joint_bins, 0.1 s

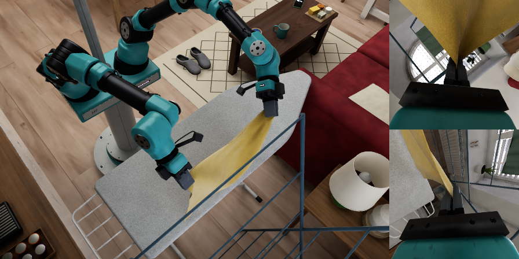R joints -16 47 55 -27 45 -72, 874 -145 1182, 63 12 -76, 77 4 64, 2. L joints -3 40 59 33 33 166, 858 224 1185, 74 -52 -43, 13 73 -67, 2. Camera 1168 -358 2008, -43 35 -83, 63 78 0

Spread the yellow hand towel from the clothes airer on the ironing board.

128 128 128 128 128 128 0 128 128 128 128 128 128 1
